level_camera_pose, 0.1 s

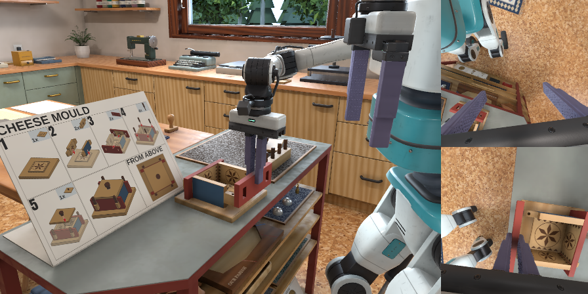R 87 372 804, 0 100 0, -82 0 57, 13. L 228 157 537, 0 100 0, -8 0 -100, 128. Base. Camera 462, 0 34 94, 100 0 0
R522593451500600500418500557013 L557539384500600500492500400128 B500500500

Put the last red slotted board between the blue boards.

R522596451500600500418500557000
